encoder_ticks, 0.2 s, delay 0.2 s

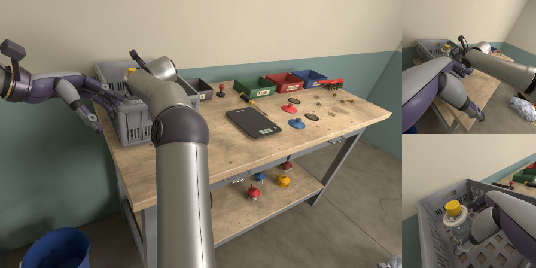R joints -13 49 59 -40 22 83, 806 -127 160, 41 59 -69, 83 -56 1, 103, tips 17 -9 137, 28 110 138, 5 111 138, -17 111 134. L joints -34 18 94 24 27 17, 476 -76 255, -16 -77 -62, -98 20 -1, 104, tips 17 9 137, 28 -111 139, 6 -112 138, -17 -112 134. Camera 11 -175 535, 79 -21 -58, -17 -98 11
1901,2609,2718,1589,2299,2995,103,17,-9,137,28,110,138,5,111,138,-17,111,134,1666,2252,3116,2318,2352,2242,104,17,9,137,28,-111,139,6,-112,138,-17,-112,134

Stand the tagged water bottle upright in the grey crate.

1903,2528,2733,1678,2352,2896,102,17,-8,137,28,110,138,5,111,137,-17,111,133,1665,2252,3116,2317,2352,2243,103,17,8,137,28,-111,139,5,-112,138,-17,-112,134
